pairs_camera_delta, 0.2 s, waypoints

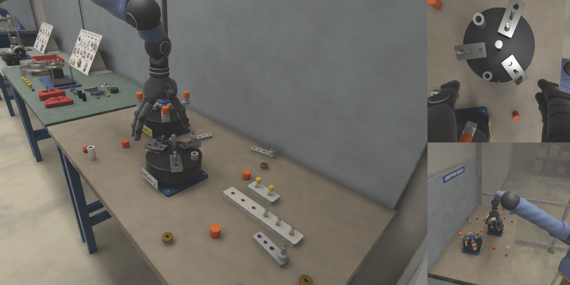R -175 -50 893, -5 87 48, -85 22 -49, 152, tips 0 -92 177, 15 90 178, -15 90 178. Base. Camera 540, 5 -88 -48

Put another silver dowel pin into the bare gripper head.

position x=-1 y=-3 z=+1 rotation rx=+0.0 ry=-1.6 rz=-0.8 grip=-15 thumb thumb_x=+0 thumb_y=+11 thumb_z=+0 index index_x=+0 index_y=-12 index_z=+0 middle middle_x=+0 middle_y=-12 middle_z=+0 | base forward=+0 left=+0 turn_left=+0.0
